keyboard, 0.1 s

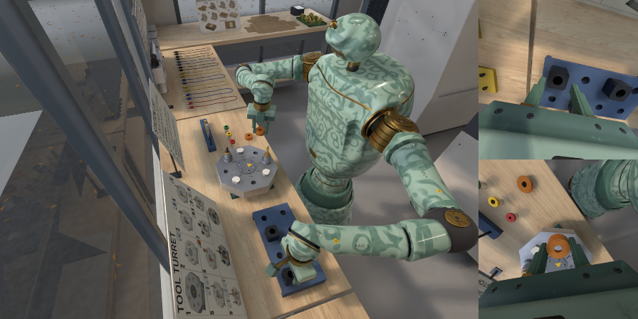R 74 648 783, -1 100 0, 98 1 -18, 40. L 136 719 230, 0 100 0, -28 0 96, 48. Base. Camera 1621, -2 73 69, 100 3 0

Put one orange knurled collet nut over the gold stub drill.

R> d6 r7 s21 q7 x10
